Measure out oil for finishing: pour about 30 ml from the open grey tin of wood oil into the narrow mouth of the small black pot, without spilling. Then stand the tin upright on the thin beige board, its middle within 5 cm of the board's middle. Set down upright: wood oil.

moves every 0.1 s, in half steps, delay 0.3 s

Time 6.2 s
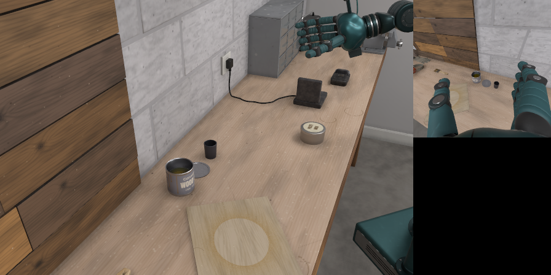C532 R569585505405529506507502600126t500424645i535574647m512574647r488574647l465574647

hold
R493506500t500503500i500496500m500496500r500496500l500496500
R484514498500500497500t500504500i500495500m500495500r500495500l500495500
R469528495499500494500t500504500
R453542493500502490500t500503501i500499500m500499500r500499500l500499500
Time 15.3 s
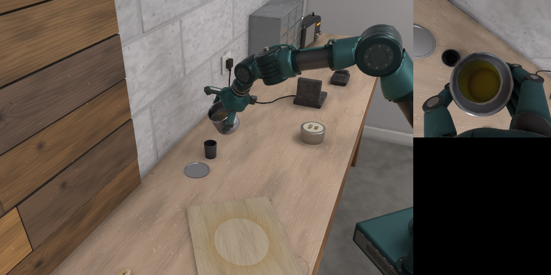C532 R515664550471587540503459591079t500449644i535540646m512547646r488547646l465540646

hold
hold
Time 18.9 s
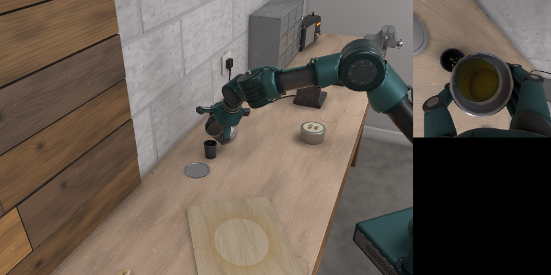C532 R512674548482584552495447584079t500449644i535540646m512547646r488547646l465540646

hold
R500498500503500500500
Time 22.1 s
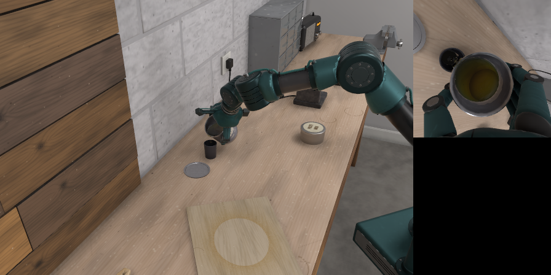C532 R512674548484583554494444583079t500449644i535540646m512547646r488547646l465540646

R500498500501500498500
hold
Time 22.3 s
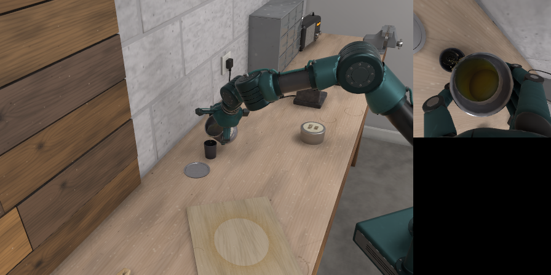C532 R512674548484583554494444583079t500449644i535540646m512547646r488547646l465540646

hold
R501498498
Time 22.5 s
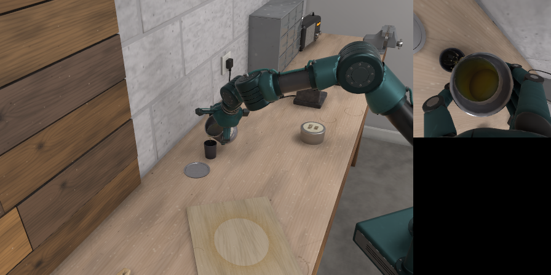C532 R512674548484583554494444583079t500449644i535540646m512547646r488547646l465540646

hold
hold
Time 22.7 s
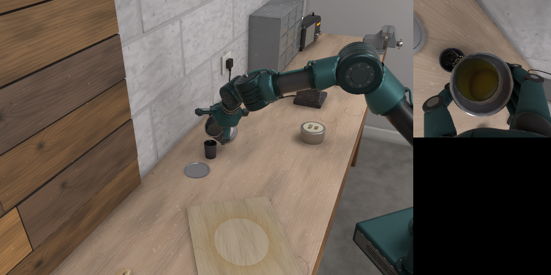C532 R512674548485582554494444583079t500450644i535540646m512547646r488547646l465540646

hold
hold
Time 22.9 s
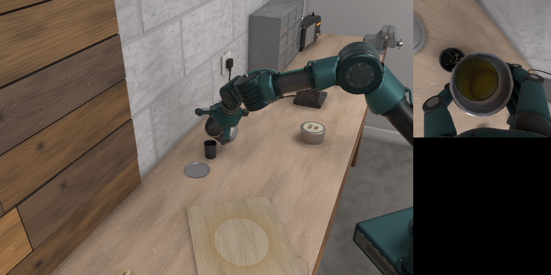C532 R512674548485582554494444583079t500450644i535540646m512547646r488547646l465540646

R500498500503500500500
hold
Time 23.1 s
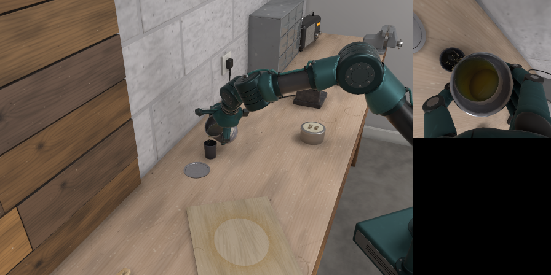C532 R512674548485582555494444583079t500450644i535540646m512547646r488547646l465540646

hold
hold
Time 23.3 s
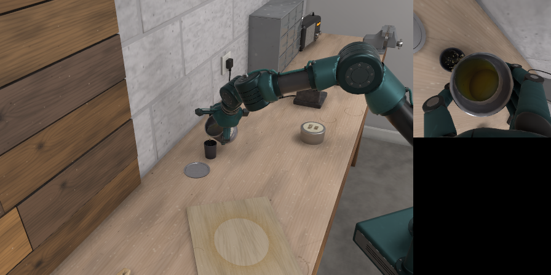C532 R512674548485582555494444583079t500449644i535540646m512547646r488547646l465540646

hold
hold
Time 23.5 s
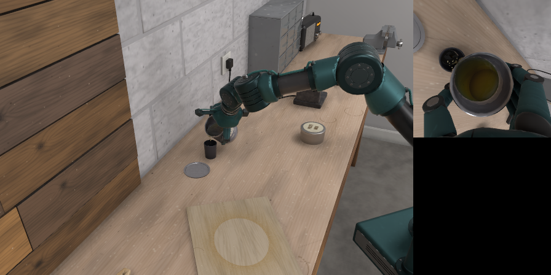C532 R512674548485582555494443582079t500450644i535540646m512547646r488547646l465540646

R498498499501500498500
hold
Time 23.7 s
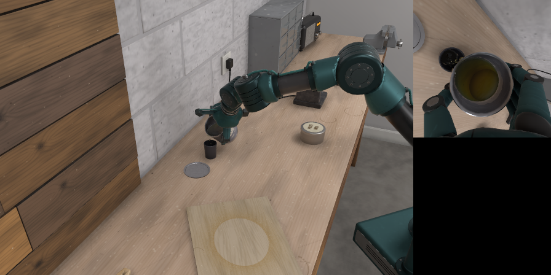C532 R512674548485582555494443582079t500450644i535540646m512547646r488547646l465540646

hold
hold
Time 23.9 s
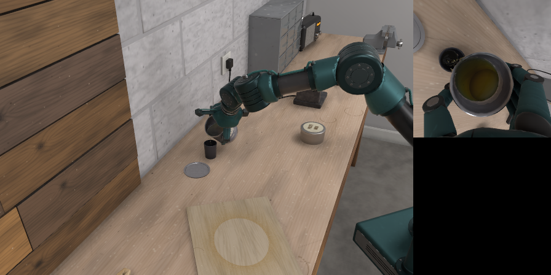C532 R512674548485582556494443582079t500450644i535540646m512547646r488547646l465540646

hold
hold
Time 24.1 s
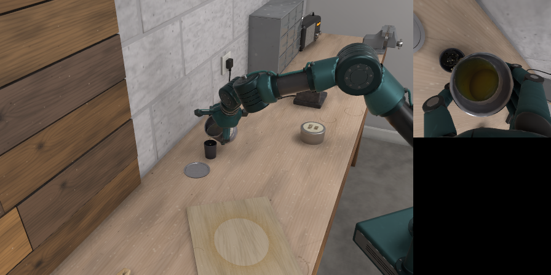C532 R512674548485582556493443582079t500450644i535540646m512547646r488547646l465540646

hold
hold
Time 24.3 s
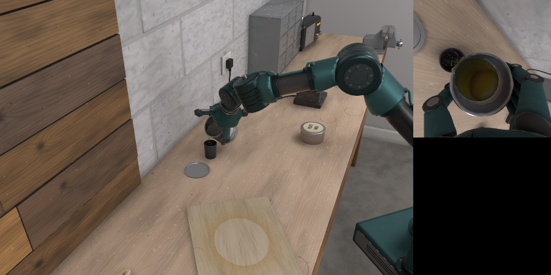C532 R512674548485582556493443582079t500450644i535540646m512547646r488547646l465540646

hold
R500500500501500498500
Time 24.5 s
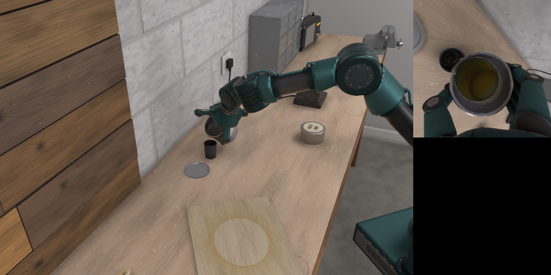C532 R512674548485582556493443582079t500450644i535540646m512547646r488547646l465540646

hold
hold
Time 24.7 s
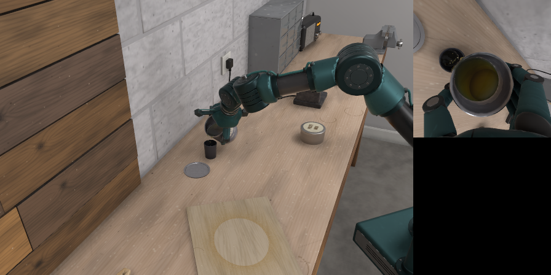C532 R512674548485582556493443582079t500450644i535540646m512547646r488547646l465540646

hold
hold
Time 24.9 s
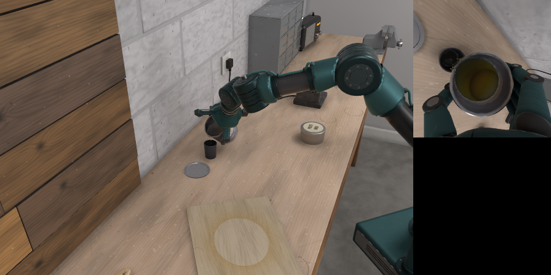C532 R512674548486582556493443582079t500450644i535540646m512547646r488547646l465540646

hold
hold
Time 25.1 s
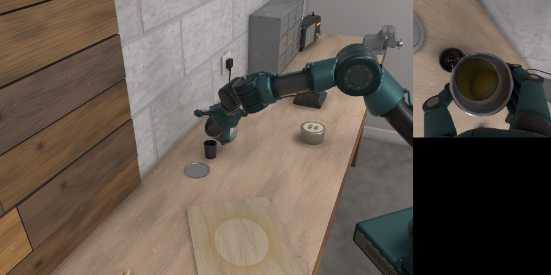C532 R512674548486581556493442581079t500450644i535540646m512547646r488547646l465540646

hold
R501498498501500498500
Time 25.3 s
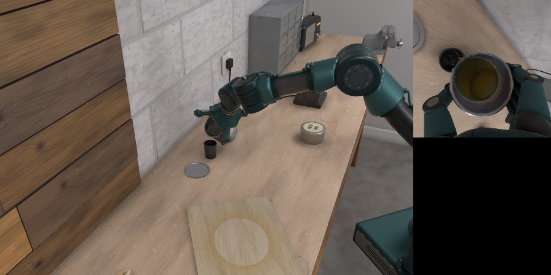C532 R512674548486581556493442581079t500450644i535540646m512547646r488547646l465540646

hold
hold
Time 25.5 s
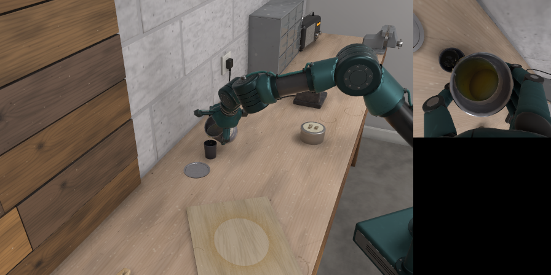C532 R512674548486581556493442581079t500450644i535540646m512547646r488547646l465540646

hold
hold
